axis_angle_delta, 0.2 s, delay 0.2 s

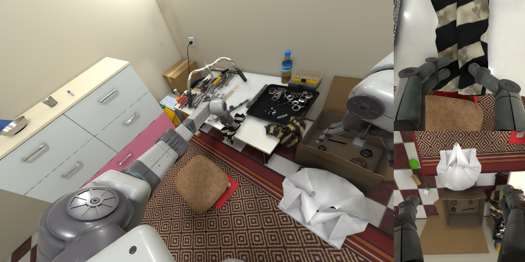R 676 44 659, 0 0 -100, 0 100 0, 126, tips 0 -75 146, 12 74 147, -12 74 147. L 748 581 379, 24 6 -97, 1 -100 -6, 28, tips 0 23 145, 12 -22 147, -12 -22 147. Camera 313 69 1135, 27 65 -71, 67 -66 -35

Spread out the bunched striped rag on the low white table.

right position: 0.0 0.0 0.0; rotation: 0.71 -0.68 -0.16 0.1
left position: -0.1 -0.1 -0.4; rotation: 0.97 0.24 0.07 0.6; gripper: 3.4; thumb: 0.0 0.3 0.0; index: 0.0 -0.3 0.0; middle: 0.0 -0.3 0.0
